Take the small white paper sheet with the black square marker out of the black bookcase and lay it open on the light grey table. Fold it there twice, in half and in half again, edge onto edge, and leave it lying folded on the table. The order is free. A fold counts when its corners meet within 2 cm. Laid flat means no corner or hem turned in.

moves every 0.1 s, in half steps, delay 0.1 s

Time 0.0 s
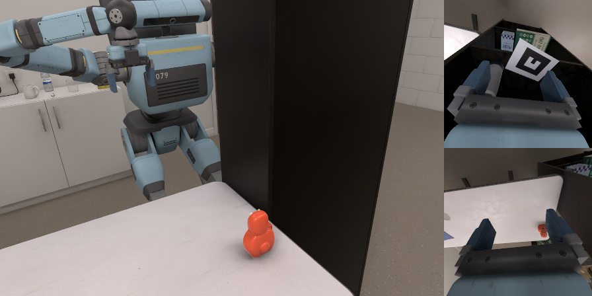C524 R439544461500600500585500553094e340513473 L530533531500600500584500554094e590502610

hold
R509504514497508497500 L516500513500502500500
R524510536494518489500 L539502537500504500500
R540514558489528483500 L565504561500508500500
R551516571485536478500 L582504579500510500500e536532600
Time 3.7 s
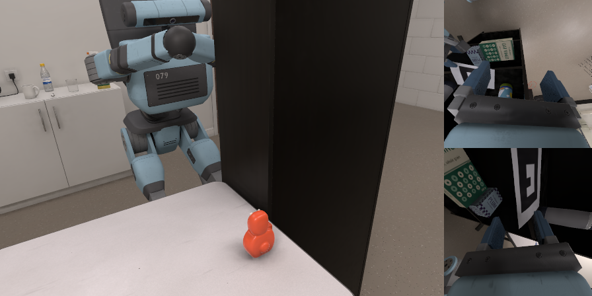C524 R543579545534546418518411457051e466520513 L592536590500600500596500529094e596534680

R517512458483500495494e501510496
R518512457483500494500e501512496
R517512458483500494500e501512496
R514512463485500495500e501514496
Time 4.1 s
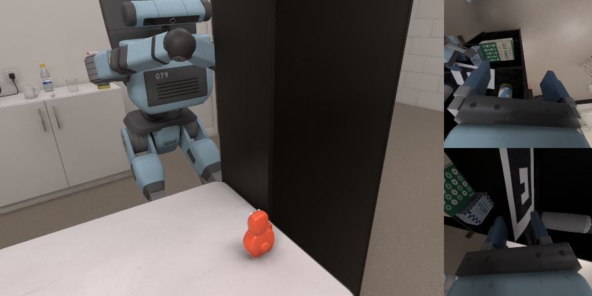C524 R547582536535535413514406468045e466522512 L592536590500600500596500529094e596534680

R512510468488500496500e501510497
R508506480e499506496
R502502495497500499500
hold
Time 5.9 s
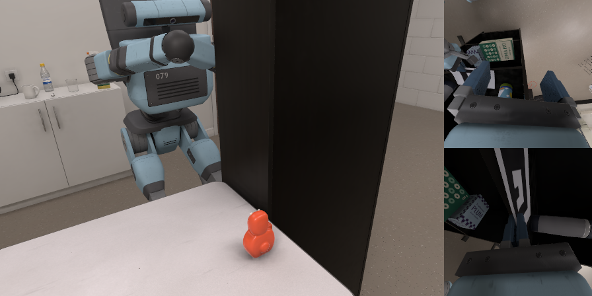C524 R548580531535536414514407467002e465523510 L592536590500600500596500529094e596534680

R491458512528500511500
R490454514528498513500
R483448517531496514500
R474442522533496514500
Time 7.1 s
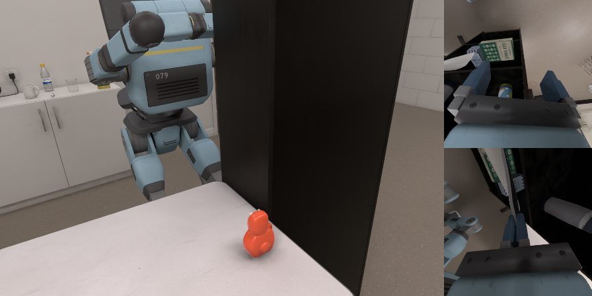C524 R526551546525586456543449426002e446508494 L592536590500600500596500529094e596534680

R500502500501500502500
hold
hold
hold
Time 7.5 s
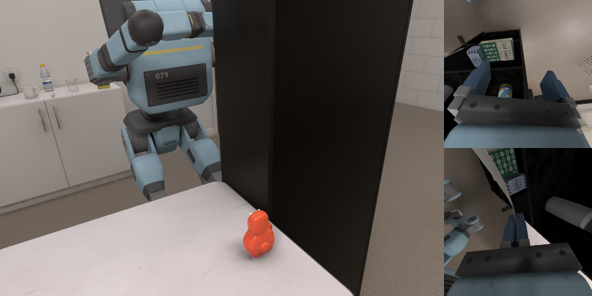C524 R526551546525587457544450425002e445507494 L592536590500600500596500529094e596534680

hold
hold
hold
hold
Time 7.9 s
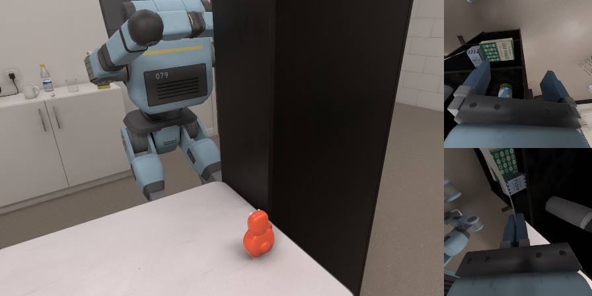C524 R526551546525587457544450425002e445507494 L592536590500600500596500529094e596534680

hold
hold
hold
R475506484500498500500
R445512465
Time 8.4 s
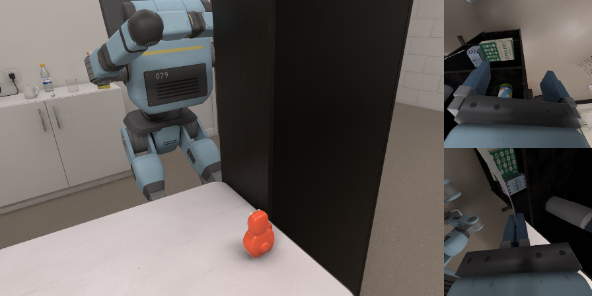C524 R526551546525587457544450425002e445507494 L592536590500600500596500529094e596534680

R419514448500498500500
R408516440500496500500
R403518439501496502500
R403518438501496502500
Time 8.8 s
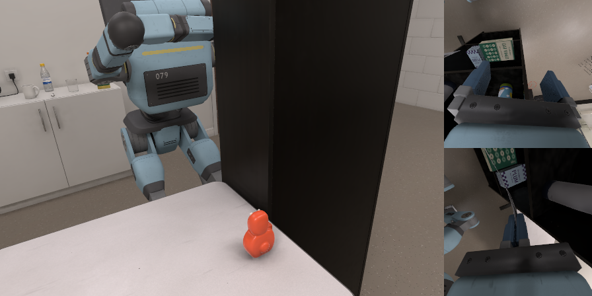C524 R510554536526586457545449427002e431509482 L592536590500600500596500529094e596534680

R401518438
R401518438501498502500
R401518438501496502500
R400518436500496500500
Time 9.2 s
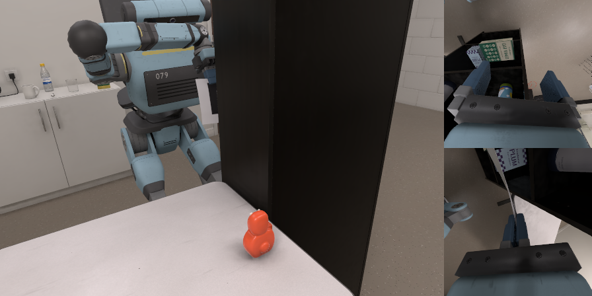C524 R489558522527586458547450428002e407513469 L592536590500600500596500529094e596534680

R400518436500496500500e361526476
R403518438501496502500e357526486
R403518438e352530496
R406518434500498500500
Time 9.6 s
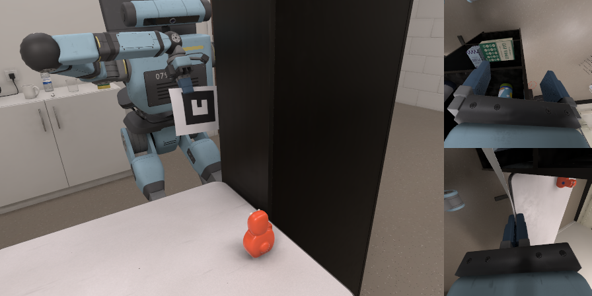C524 R467562508529587459550450429002e377519463 L592536590500600500596500529094e596534680

R421518424497496499500
R436520413
R456520401495500498500
R471520391494500496500e415532529
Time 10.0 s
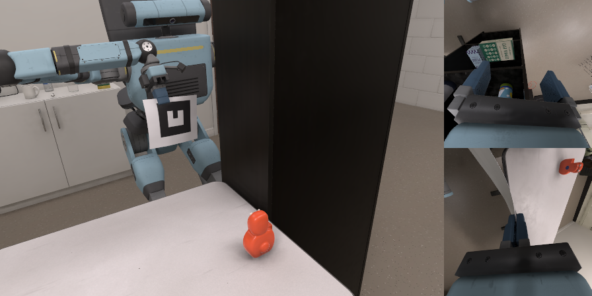C524 R450566492530586459551449431002e346528467 L592536590500600500596500529094e596534680

R476520387492500496500e431526527
R477520385492500496500e445526524
R477520385494500494500e453524523
R477520385494500494500
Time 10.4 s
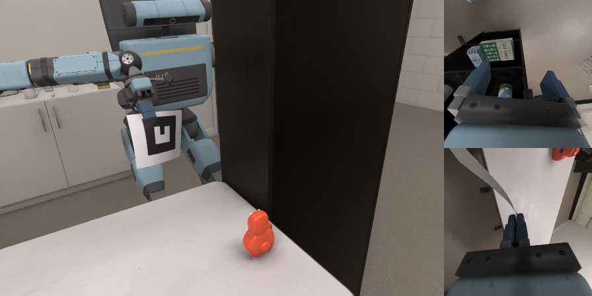C524 R444571467533583455550444433002e330535473 L592536590500600500596500529094e596534680

R477520385492500496500
R477520385492500495500
R477520385492500495500
R480518386492500495500
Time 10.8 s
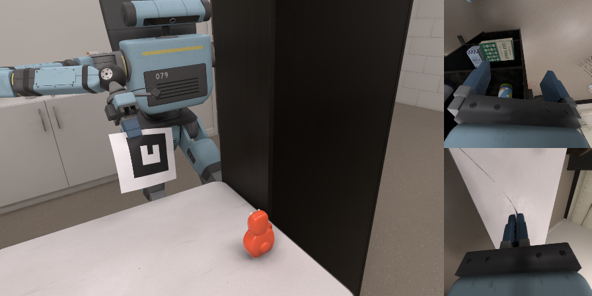C524 R439575442536580451547439436002e323540476 L592536590500600500596500529094e596534680

R480518386494502494500e500502500
R480520386494502494500
R478520387492500495500
R478522393492500496500
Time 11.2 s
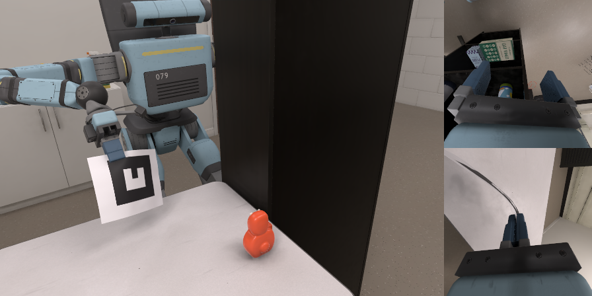C524 R434580417539576447545434439002e322541477 L592536590500600500596500529094e596534680

R483532417492500495500
R486542445491500493500
R490556478491500493500
R491566505491500493500
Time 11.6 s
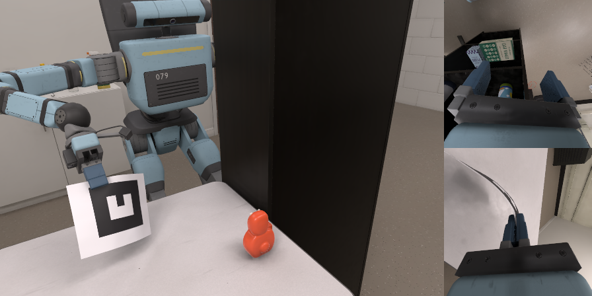C524 R429587398541571443542429443002e324545475 L592536590500600500596500529094e596534680

R489568521489500493500
R485566529491500493500
R481562537493500492500
R479560542494500494500e473516520
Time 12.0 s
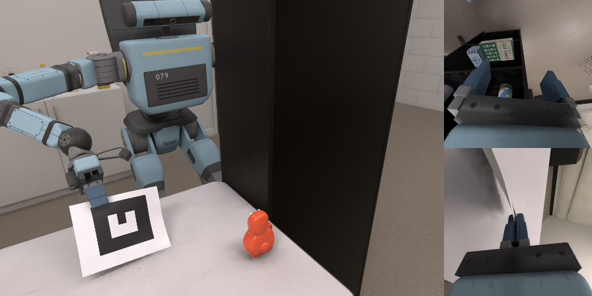C524 R426602401545564438538423448002e320551478 L592536590500600500596500529094e596534680

R477558542494500496500
R477554542494500496500
R475552543
R478546540497500499500
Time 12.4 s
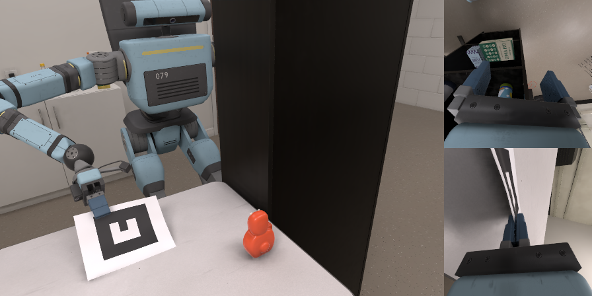C524 R421614411547559435535420452002e314555483 L592536590500600500596500529094e596534680

R482538532497500499500
R486532526
R487528524e485520516
R489524521e484534521
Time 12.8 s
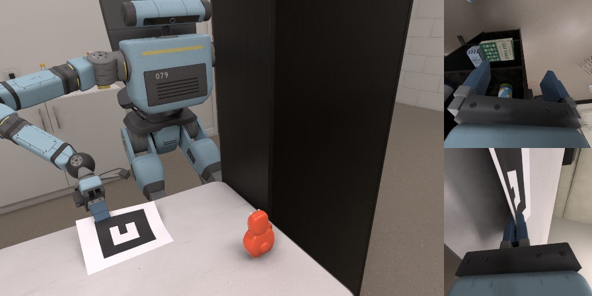C524 R417623418548558434534419453002e310558486 L592536590500600500596500529094e596534680

R490520519e482544526
R491518516497500499500e484548527
R492516514e485538524
Re492520514
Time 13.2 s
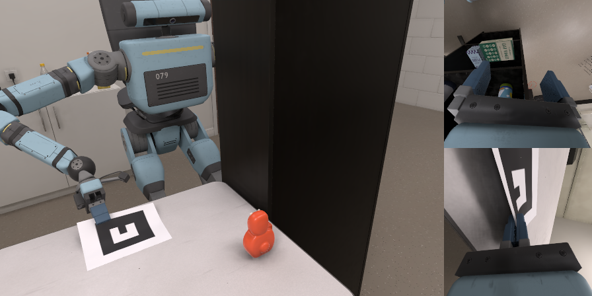C524 R415628422548558434534418454002e307566491 L592536590500600500596500529094e596534680

R498500501
hold
R500500500
hold
R502500499500500500513
R503496497
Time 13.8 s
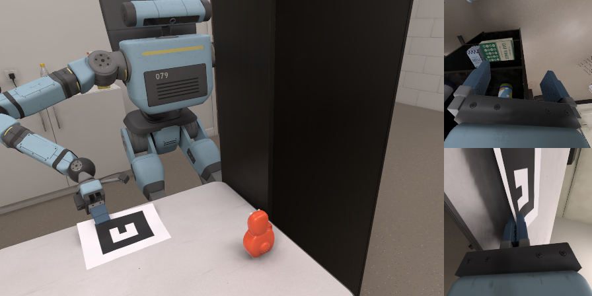C524 R414629423548557434534418454002e306569493 L592536590500600500596500529094e596534680

R502492495500500500516
R502492495
R497492503
R485492523
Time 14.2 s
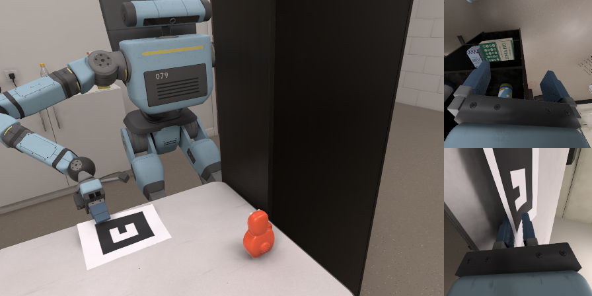C524 R415628422548557434534418454018e306569493 L592536590500600500596500529094e596534680

R473490537502502499515e471484525
R470480541508508499500e471478525
R473466536516516498518
R485448516526526495500
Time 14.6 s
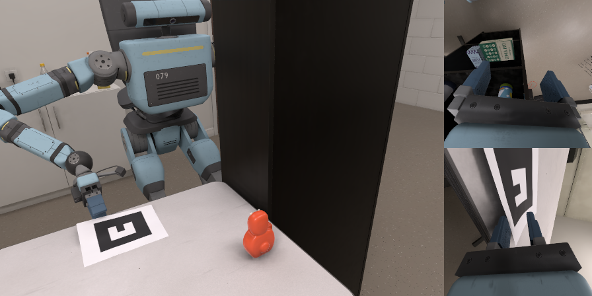C524 R410625429547559434533419451033e301565497 L592536590500600500596500529094e596534680

R496438501534532494512
R506442494536536493500
R515450488535540490506
R521466482533544486500
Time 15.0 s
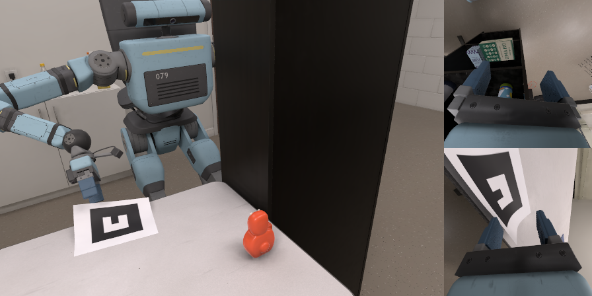C524 R408612431535572440515432428063e301561496 L592536590500600500596500529094e596534680

R530482476530546483506
R535494472525546480500
R537500472525548480506
R537502472525550480500
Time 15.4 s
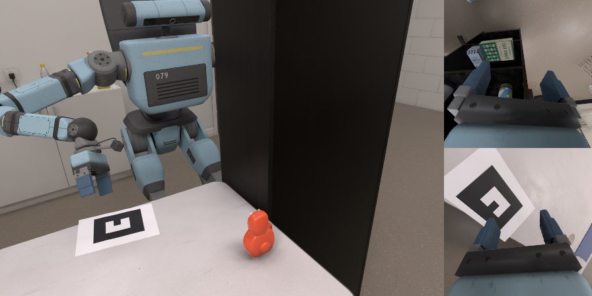C524 R414608426525581447480451415075e310569489 L592536590500600500596500529094e596534680

R538502471525550480506
R538502471523548481500
R538502471523548481506
R537500472525548480500
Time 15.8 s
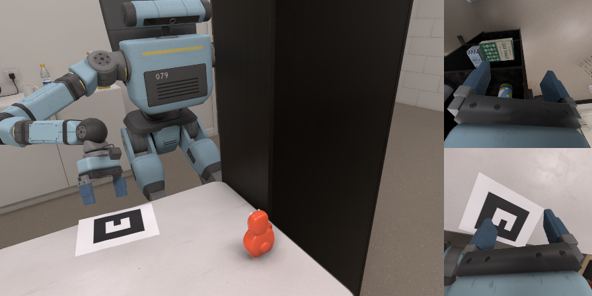C524 R422608420519587455443473422087e323577482 L592536590500600500596500529094e596534680

R537500474523548481500
R532502478520542484500
R525500482517532488500
R514500491508516493500
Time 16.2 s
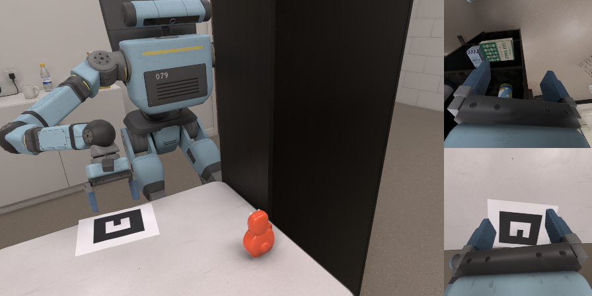C524 R430608414518592465417495445093e335583477 L592536590500600500596500529094e596534680

R506500498501504497500
hold
R500500500500500500500
R496504501503502501500
R487518516513506506500
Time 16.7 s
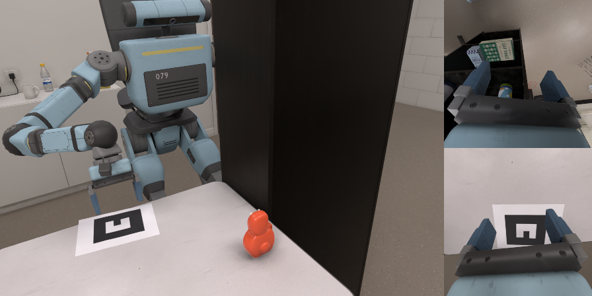C524 R432608413518593467413500451093e338584476 L592536590500600500596500529094e596534680

R475536530526512512500
R466550542536516517500
R462560548538518518500
R469564539533514514500
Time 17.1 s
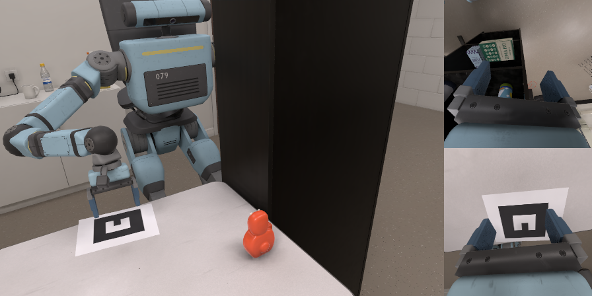C524 R427615419508598483409501459093e338585477 L592536590500600500596500529094e596534680

R479560525522508509500
R490554512511504507500
R498546505503502503500
R501532502
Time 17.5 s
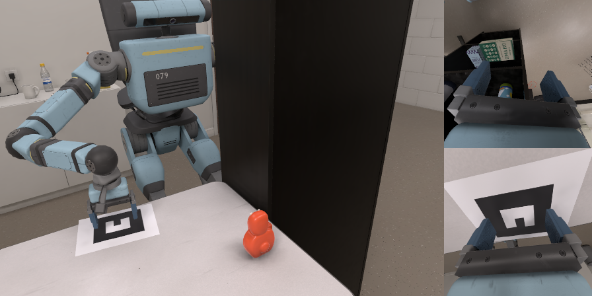C524 R422628425500600500406500466093e338589478 L592536590500600500596500529094e596534680

R500522500
hold
hold
hold
